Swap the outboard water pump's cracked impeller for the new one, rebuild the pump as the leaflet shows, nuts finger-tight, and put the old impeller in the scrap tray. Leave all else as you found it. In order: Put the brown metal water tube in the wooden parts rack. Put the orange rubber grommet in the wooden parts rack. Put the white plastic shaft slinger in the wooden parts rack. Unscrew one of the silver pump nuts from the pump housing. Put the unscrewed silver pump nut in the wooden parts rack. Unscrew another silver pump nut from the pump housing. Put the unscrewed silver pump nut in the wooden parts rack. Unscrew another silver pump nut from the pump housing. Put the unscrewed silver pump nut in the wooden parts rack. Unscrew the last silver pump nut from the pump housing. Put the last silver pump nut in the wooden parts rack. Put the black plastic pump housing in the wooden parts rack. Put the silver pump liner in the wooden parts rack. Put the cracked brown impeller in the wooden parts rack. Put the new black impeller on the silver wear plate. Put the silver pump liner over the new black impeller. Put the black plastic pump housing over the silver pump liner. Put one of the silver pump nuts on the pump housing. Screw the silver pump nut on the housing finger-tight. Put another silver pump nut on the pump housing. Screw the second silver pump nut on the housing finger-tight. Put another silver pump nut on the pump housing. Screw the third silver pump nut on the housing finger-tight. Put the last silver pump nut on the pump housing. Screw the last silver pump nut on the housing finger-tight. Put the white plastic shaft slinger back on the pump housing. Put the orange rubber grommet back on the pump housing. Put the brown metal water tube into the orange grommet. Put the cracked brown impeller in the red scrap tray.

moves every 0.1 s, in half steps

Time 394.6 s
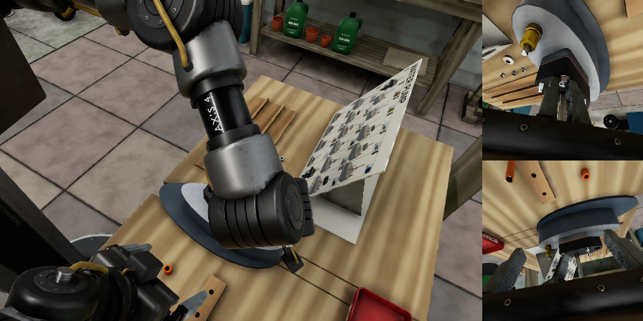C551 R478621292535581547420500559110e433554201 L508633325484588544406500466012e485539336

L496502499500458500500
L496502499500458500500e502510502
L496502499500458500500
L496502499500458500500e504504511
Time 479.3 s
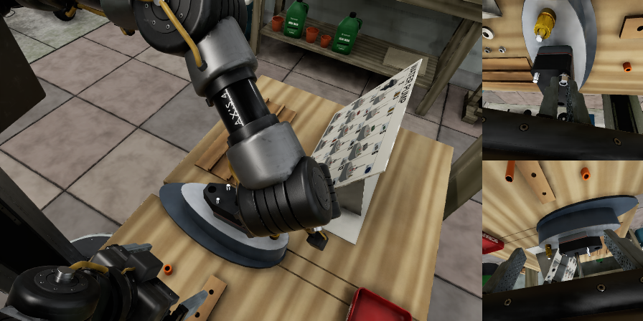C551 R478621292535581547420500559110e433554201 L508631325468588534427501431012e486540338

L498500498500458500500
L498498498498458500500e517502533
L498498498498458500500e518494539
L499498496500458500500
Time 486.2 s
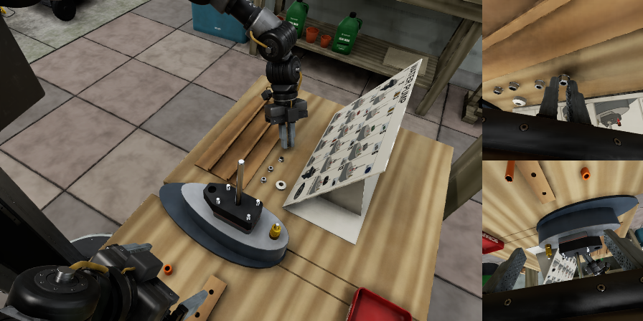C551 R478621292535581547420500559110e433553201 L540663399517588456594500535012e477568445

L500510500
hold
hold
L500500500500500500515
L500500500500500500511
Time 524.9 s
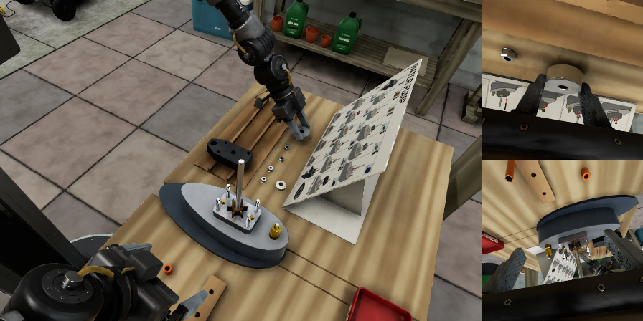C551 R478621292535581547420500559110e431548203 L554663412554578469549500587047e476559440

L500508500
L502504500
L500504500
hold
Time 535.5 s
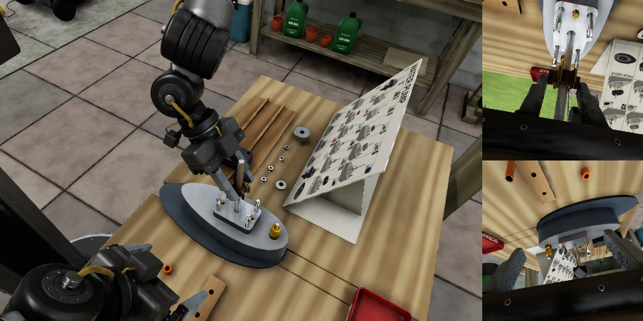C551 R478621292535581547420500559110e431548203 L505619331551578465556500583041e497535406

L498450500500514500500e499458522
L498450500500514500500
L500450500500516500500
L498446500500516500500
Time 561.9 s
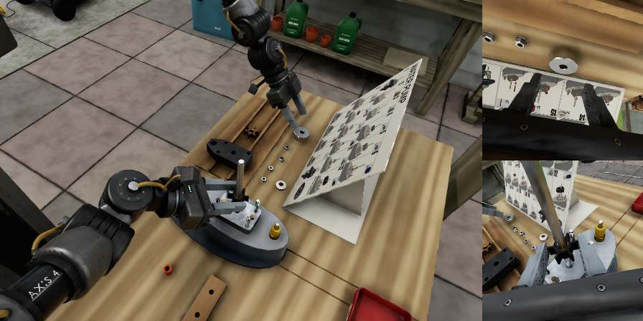C551 R504628333584543533536500407041e441573247 L549652416554578470549500587057e471550449

R500510498
R500514500
R500516502
R500516502
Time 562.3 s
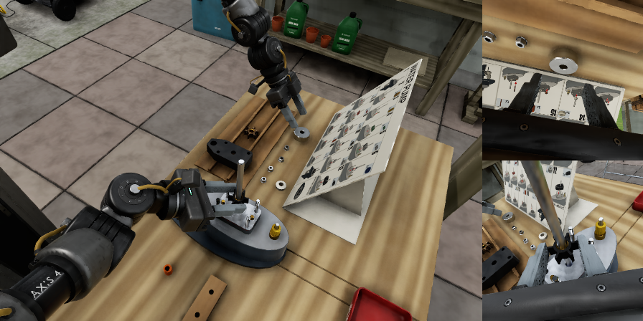C551 R504630333584543532536500407041e440574248 L549652416554578470549500587057e471550449

R498514502
R498508500
hold
hold
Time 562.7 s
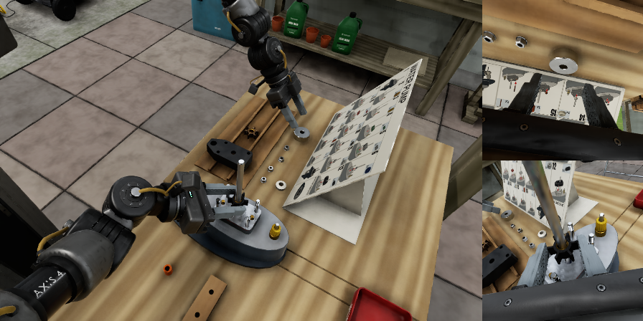C551 R504632333584543532536500407041e440575249 L549652416554578470549500587057e471550449

R500504500
R500508500
R498512500
R498512498
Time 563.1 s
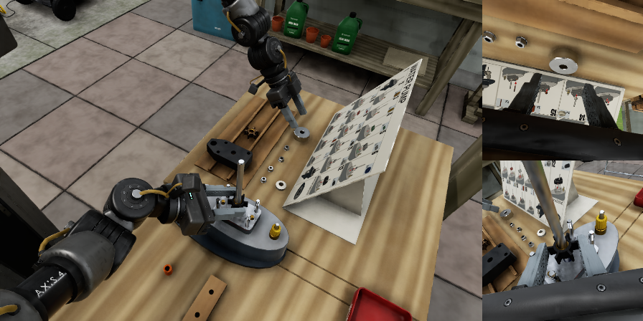C551 R504634333584543532536500407041e440576249 L549652416554578470549500587057e471550449

R498514500
R498514500
R500514502
R500512500
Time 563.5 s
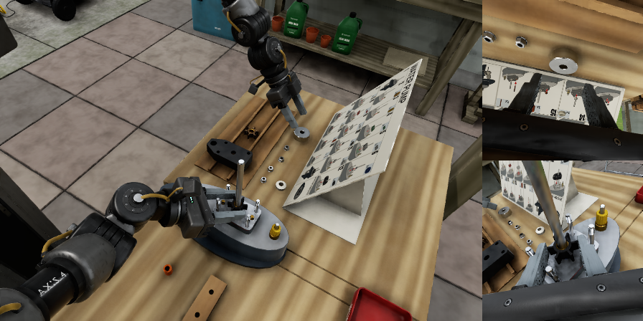C551 R504637333584543532536500407041e439577251 L549652416554578470549500587057e471550449

R500508500
hold
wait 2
R500500500
R500504500
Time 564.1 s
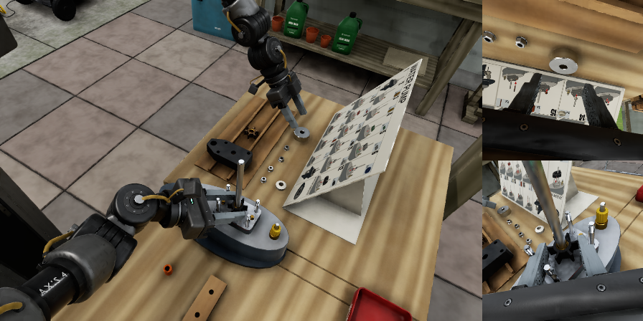C551 R504638333584543532536500407041e438578251 L549652416554578470549500587057e471550449

R500506500
R500506500
R500504500
R500504500
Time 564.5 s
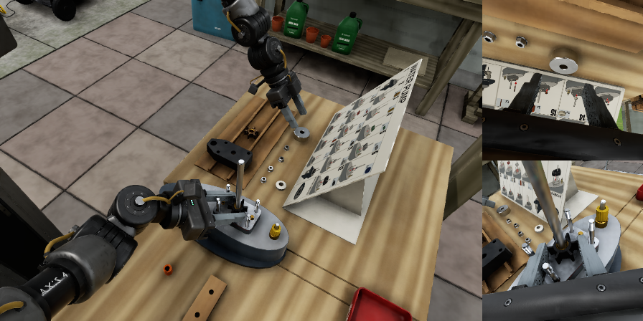C551 R504639333584543533536500407041e438578251 L549652416554578470549500587057e471550449

R500504500
R500504502
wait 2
R500506500
hold
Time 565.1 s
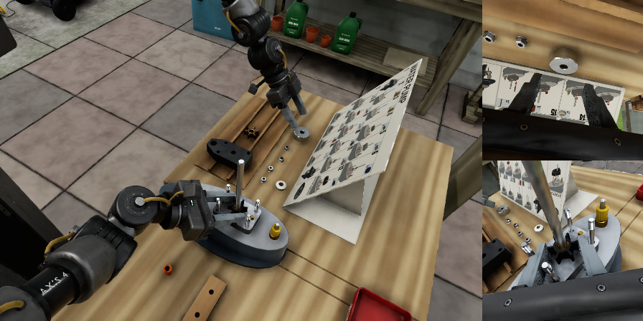C551 R504639333585542533536500407041e438579252 L549652416554578470549500587057e471550449

hold
R498504500
R498500502
hold
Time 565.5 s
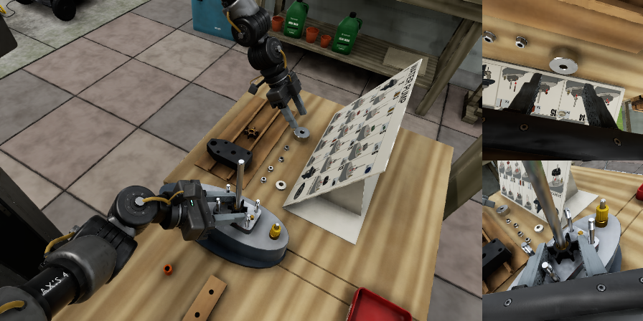C551 R504639333585543532536500407041e438579252 L549652416554578470549500587057e471550449

R500500502500500502515
R500500502500500500504
hold
hold
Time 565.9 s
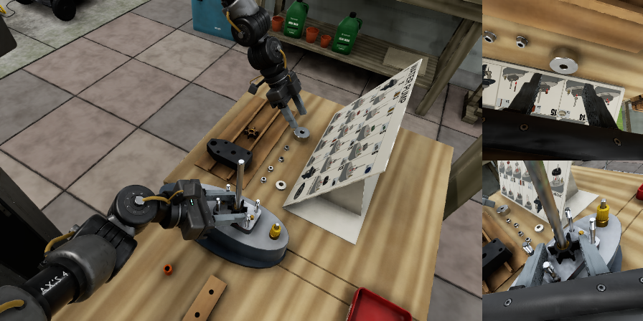C551 R504639333585543532536500407045e438579252 L549652416554578470549500587057e471550449

R500500500
hold
hold
hold
hold
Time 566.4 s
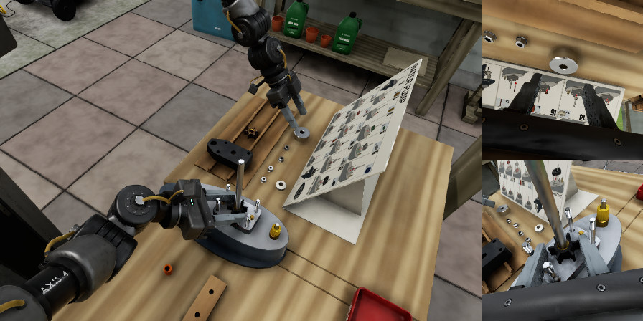C551 R504639333585543532536500407045e438579252 L549652416554578470549500587057e471550449

R494488497
R491478495
R489472494e513480484
R489468494
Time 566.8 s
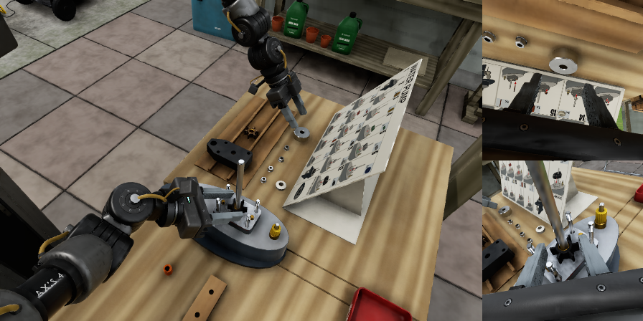C551 R502636332584543532536500407045e439577250 L549652416554578470549500587057e471550449

R481452491
R472438486
R468446483
R468460487
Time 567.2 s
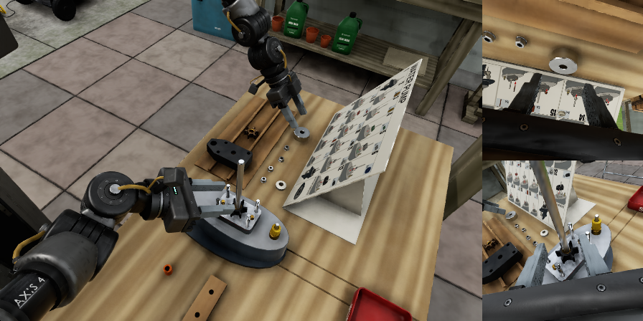C551 R497625330584543532536500407045e442571244 L549652416554578470549500587057e471550450

R466468485502502502500
R466468483507504505500
R474474482517508511500
R484486483524512518500
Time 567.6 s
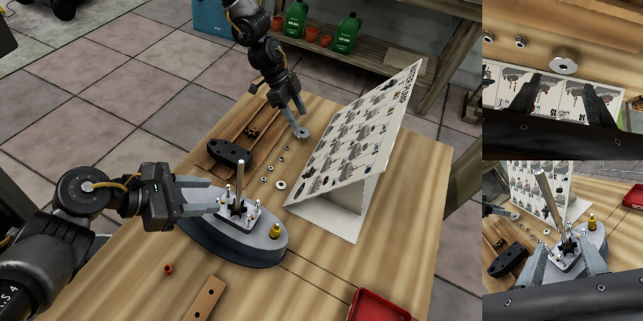C551 R491619327584544532533506406045e442568239 L549652416554578470549500587057e471550450

R490494484529514521500
R492498485531514521500
R490498484529514521500
R488498484529514523504
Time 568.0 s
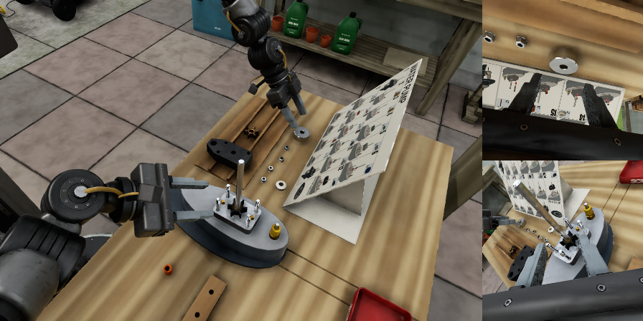C551 R489618324580549534521530407045e435574231 L549652416554578470549500587057e471550450

R490498484529516523500
R490496484529516521503
R491496482527516520500
R493498483527516522504
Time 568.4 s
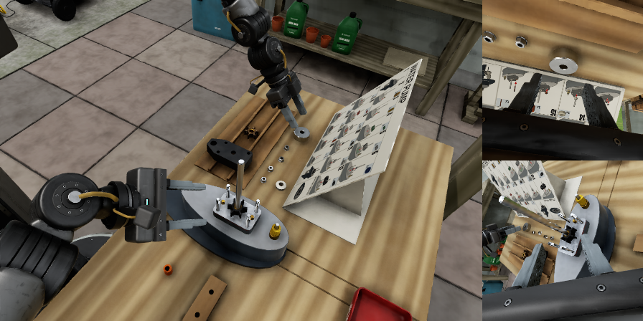C551 R487618321576554536505550414051e428580226 L549652416554578470549500587057e471550450

R493500483527518522500
R493500483527518522504
R493500483527518522500e477514488
R495500483527518522504
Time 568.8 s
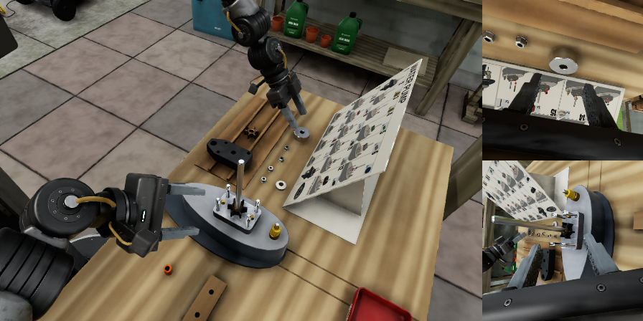C551 R485618317572559537485565426059e421585223 L549652416554578470549500587057e471550450

R495500483525518524500
R495500483523518522500
R496500487514512514500
hold
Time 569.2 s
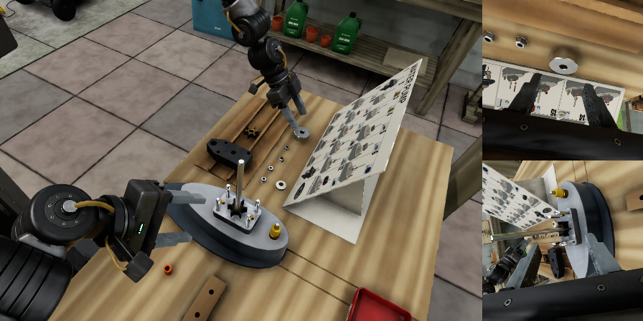C551 R484618314568563539468573439063e419587222 L549652416554578470549500587057e471550449

hold
R500500502500500500500
hold
R497500495505504505504
